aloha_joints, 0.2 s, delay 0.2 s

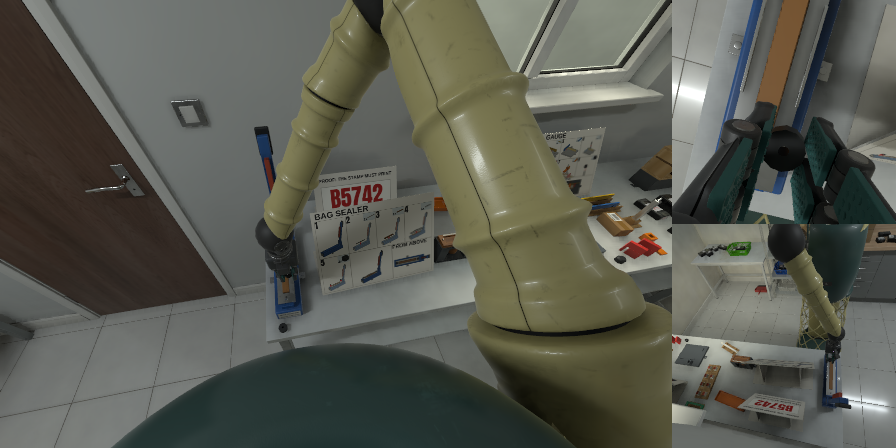R joints 124 -7 34 119 -91 -27 111, 553 81 153, 14 1 -99, 5 -100 0, 23. Torso joints 803. Base. Head -8 49. Camera 127 -10 849, 65 -9 -76, -13 -99 0
[2.162, -0.124, 0.594, 2.085, -1.588, -0.473, 1.932, 0.21, 0.803, 0.000, 0.000, 0.000, -0.132, 0.856]

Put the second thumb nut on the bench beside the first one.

[2.118, -0.137, 0.631, 2.282, -1.960, -0.564, 2.378, 0.17, 0.803, 0.000, 0.000, 0.000, -0.134, 0.854]
